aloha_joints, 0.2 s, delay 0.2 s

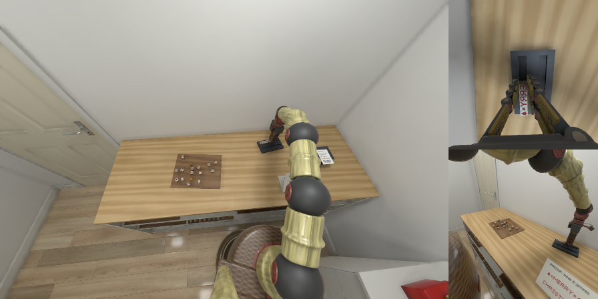R joints -3 63 18 45 0 54 -118, 822 47 893, 0 0 -100, -86 -52 0, 19. Torso joints 355. Base. Camera 52 211 1833, 53 14 -84, 26 -96 0
[-0.057, 1.095, 0.310, 0.789, 0.005, 0.943, -2.061, 0.15, 0.355, 0.000, 0.000, 0.000]

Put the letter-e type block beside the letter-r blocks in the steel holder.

[-0.058, 1.095, 0.310, 0.789, 0.004, 0.944, -2.060, 0.26, 0.355, 0.000, 0.000, 0.000]
